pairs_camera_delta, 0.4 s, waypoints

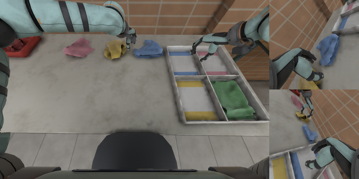R 275 -147 394, 0 45 89, -50 -77 39, 35, tips 12 16 105, 18 63 106, 4 63 105. L -18 -243 497, 3 39 92, -41 84 -34, 43, tips 13 -11 104, 18 -67 105, 3 -67 105. Base. Head 0 49. Camera 446, 0 -46 -89

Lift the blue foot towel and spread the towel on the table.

R: position x=+0 y=+0 z=+0 grip=+1 thumb thumb_x=+0 thumb_y=+0 thumb_z=+0 index index_x=+0 index_y=-1 index_z=+0 middle middle_x=+0 middle_y=+0 middle_z=+0 | L: position x=+18 y=-36 z=+72 rotation rx=+3.3 ry=-1.8 rz=-6.7 grip=+5 thumb thumb_x=+0 thumb_y=+2 thumb_z=+0 index index_x=+0 index_y=-2 index_z=+0 middle middle_x=+0 middle_y=-2 middle_z=+0 | base forward=+0 left=+0 turn_left=+0.0
